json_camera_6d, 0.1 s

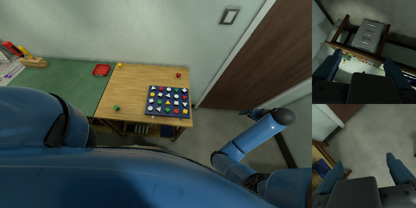R 588 85 650, 26 15 95, 79 53 -30, 94. L -713 258 404, -39 88 28, 92 39 5, 94. Base. Camera 1486, 0 -50 -87
{"right": {"position": [0.588, 0.085, 0.650], "rotation": [0.549, -0.836, -0.023, 0.793, 0.529, -0.302], "gripper": 0.094}, "left": {"position": [-0.713, 0.258, 0.404], "rotation": [0.069, -0.274, 0.959, 0.919, 0.391, 0.046], "gripper": 0.094}, "base": [0.000, 0.000, 0.000]}

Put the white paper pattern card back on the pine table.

{"right": {"position": [0.609, 0.105, 0.638], "rotation": [0.580, -0.814, -0.030, 0.766, 0.557, -0.321], "gripper": 0.094}, "left": {"position": [-0.713, 0.258, 0.403], "rotation": [0.068, -0.274, 0.959, 0.919, 0.391, 0.046], "gripper": 0.094}, "base": [-0.005, 0.005, 0.036]}
